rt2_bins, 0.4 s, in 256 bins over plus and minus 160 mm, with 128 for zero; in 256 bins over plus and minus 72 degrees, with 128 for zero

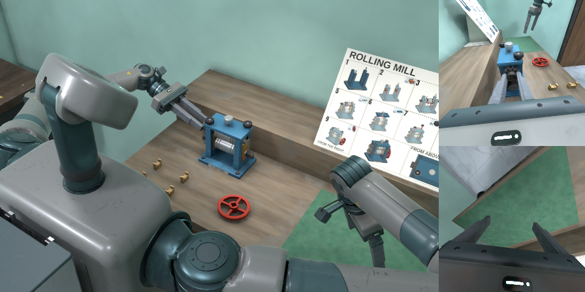R 506 -404 118, 25 -23 -94, 67 74 0, 120. L 689 202 113, -1 -94 -35, -100 -1 5, 28. Base. Camera -285 -491 1008, 65 42 -64, 55 -84 1

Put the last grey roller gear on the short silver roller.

0 128 128 128 128 128 128 16 129 130 128 128 128 128 255 128 128 128
